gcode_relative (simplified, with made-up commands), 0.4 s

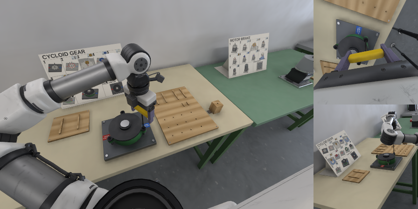R 567 -81 156, 0 1 -100, -87 -49 -1, 84. Base. Camera 246 -27 536, 66 -24 -72, -34 -94 0

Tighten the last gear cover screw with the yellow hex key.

G91 G1 X-0.7 Y-0.4 Z-0.2 A-0.1 B0.0 C-50.6 S74.2
